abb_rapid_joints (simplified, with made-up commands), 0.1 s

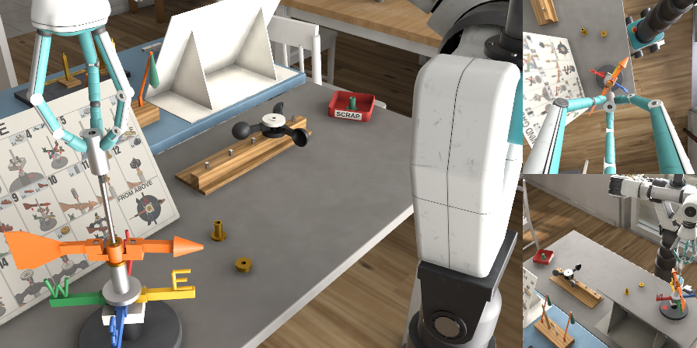R joints 123 -3 -85 92 118 -92 -31, 433 215 1105, 0 0 -100, -61 79 0, 17, tips 0 -14 198, 12 8 199, -14 8 199. Torso joints 299. Base. Camera -71 625 1462, 45 -70 -55, -84 -54 0
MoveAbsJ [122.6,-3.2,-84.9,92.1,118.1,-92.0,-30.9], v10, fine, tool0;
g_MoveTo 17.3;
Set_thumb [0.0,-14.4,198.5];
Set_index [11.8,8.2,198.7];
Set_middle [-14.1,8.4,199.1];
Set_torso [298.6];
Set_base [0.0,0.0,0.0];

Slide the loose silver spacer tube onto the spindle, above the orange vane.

MoveAbsJ [122.1,-3.0,-85.2,92.8,117.7,-91.4,-30.5], v30, fine, tool0;
g_MoveTo 2.7;
Set_thumb [0.0,-3.7,195.3];
Set_index [-4.6,0.6,192.7];
Set_middle [4.4,-1.9,191.6];
